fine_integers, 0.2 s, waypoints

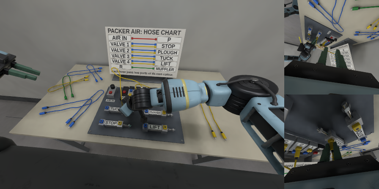R 448 132 74, 30 52 -80, -87 50 0, 12. L 469 516 253, 25 -70 -67, 94 34 0, 25. Base. Head 5 50. Camera 176 7 521, 64 6 -76, 9 -100 0
44796,13193,7432,-12751,22151,4263,1202,46915,51592,25263,13759,19499,-6115,2523,0,0,0,935,8701

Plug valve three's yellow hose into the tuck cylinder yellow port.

44796,13193,7333,-12773,22259,4348,2902,46904,51547,25291,13759,19499,-6114,2523,20,2,3,936,8699
